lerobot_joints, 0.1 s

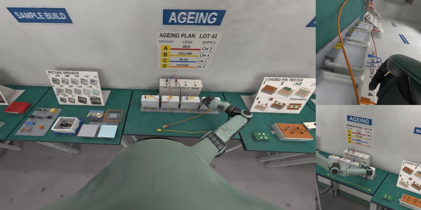R joints 59 43 44 79 -97 -161, 624 -414 910, 92 4 -39, 4 98 21, 22, tips 22 26 128, 23 82 130, 8 52 89, -13 49 79. Torso joints 605. Base. Camera 103 -1 1575, 58 -1 -81, -2 -100 0
{"j1.pos": 58.5, "j2.pos": 43.0, "j3.pos": 43.9, "j4.pos": 78.6, "j5.pos": -97.2, "j6.pos": -160.6, "grip.pos": 19, "thumb_x.pos": 22.1, "thumb_y.pos": 25.9, "thumb_z.pos": 128.0, "index_x.pos": 22.9, "index_y.pos": 82.0, "index_z.pos": 130.4, "middle_x.pos": 8.2, "middle_y.pos": 52.5, "middle_z.pos": 89.4, "ring_x.pos": -13.4, "ring_y.pos": 48.8, "ring_z.pos": 79.4, "t1.pos": 604.8, "forward.pos": 0.0, "left.pos": 0.0, "turn_left.pos": 0.0}

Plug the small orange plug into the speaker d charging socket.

{"j1.pos": 59.9, "j2.pos": 40.6, "j3.pos": 49.0, "j4.pos": 79.2, "j5.pos": -99.0, "j6.pos": -157.9, "grip.pos": 19, "thumb_x.pos": 24.3, "thumb_y.pos": 25.8, "thumb_z.pos": 128.1, "index_x.pos": 22.9, "index_y.pos": 81.9, "index_z.pos": 130.4, "middle_x.pos": 8.2, "middle_y.pos": 52.4, "middle_z.pos": 89.1, "ring_x.pos": -13.4, "ring_y.pos": 48.3, "ring_z.pos": 79.0, "t1.pos": 604.8, "forward.pos": 0.0, "left.pos": 0.0, "turn_left.pos": 0.0}
